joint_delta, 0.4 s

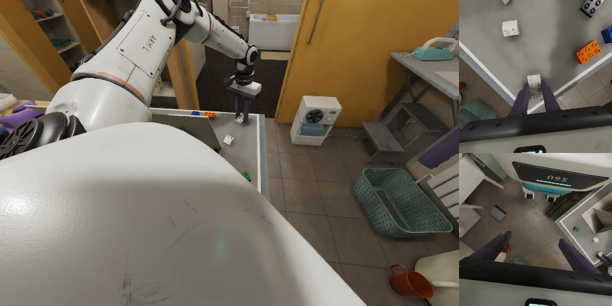R joints 121 14 -66 94 -54 115 -85, 304 -31 392, 0 0 -100, 1 100 0, 128. L joints -64 133 19 59 137 -60 6, 515 529 31, 0 0 -100, -31 95 0, 30. Torso joints 403. Base. Head 54 49. Camera 115 64 490, 38 54 -75, 81 -58 0

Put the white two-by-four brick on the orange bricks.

R500500500501500500500500 L533496493513491481506490 B500500500 E499500
